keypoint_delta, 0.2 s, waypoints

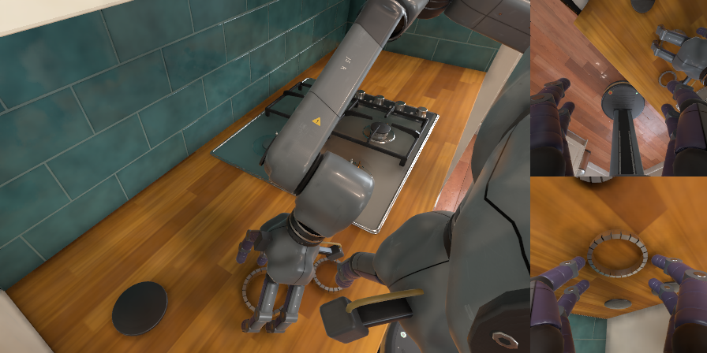R -26 522 248, -42 90 -6, 14 0 -99, 106, tips 22 -63 176, 22 63 176, -22 62 176, -22 -62 176. L 121 319 82, 0 100 0, -17 0 99, 151, tips 22 88 176, 22 -88 176, -22 -88 176, -22 88 176. Camera 1460, -1 69 72, 100 2 0

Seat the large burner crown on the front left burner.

R500501500503499477497500523t500516500i500489500m500489500r500511500 L500500500
